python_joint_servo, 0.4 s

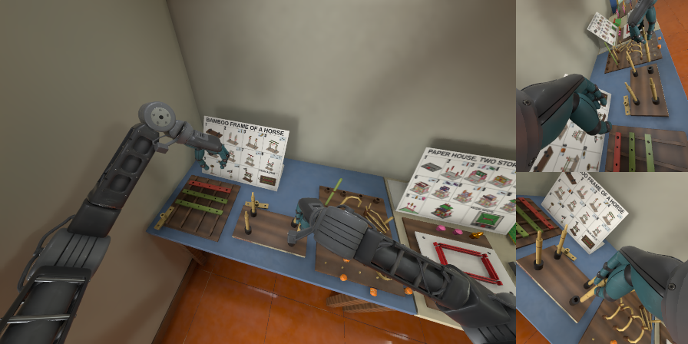R joints 55 42 -58 128 39 -96 63, 472 -106 211, -1 0 -100, 100 8 -1, 6, tips 15 34 124, 24 54 126, 6 57 125, -10 41 61. L joints 62 33 -36 78 80 -91 -38, 621 194 281, -1 0 -100, -35 94 0, 36, tips 15 -21 124, 24 -72 125, 6 -72 125, -10 -40 66. Torso joints 306. Base. Camera 237 7 717, 64 6 -76, 9 -100 0
right.servo_j([0.954, 0.731, -1.013, 2.236, 0.673, -1.668, 1.099])
right.gripper.move(0.006)
right.move_thumb(0.015, 0.034, 0.124)
right.move_index(0.024, 0.054, 0.126)
right.move_middle(0.006, 0.057, 0.125)
right.move_ring(-0.010, 0.041, 0.061)
left.servo_j([1.091, 0.570, -0.624, 1.367, 1.403, -1.584, -0.655])
left.gripper.move(0.036)
left.move_thumb(0.015, -0.021, 0.124)
left.move_index(0.024, -0.072, 0.125)
left.move_middle(0.006, -0.072, 0.125)
left.move_ring(-0.010, -0.040, 0.066)
torso.move(0.306)
base.move(0.000, 0.000, 0.000)

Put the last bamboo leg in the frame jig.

right.servo_j([0.916, 0.747, -1.063, 2.226, 0.614, -1.604, 1.116])
right.gripper.move(0.000)
right.move_thumb(0.015, 0.039, 0.124)
right.move_index(0.024, 0.052, 0.125)
right.move_middle(0.006, 0.055, 0.124)
left.move_thumb(0.015, -0.022, 0.124)
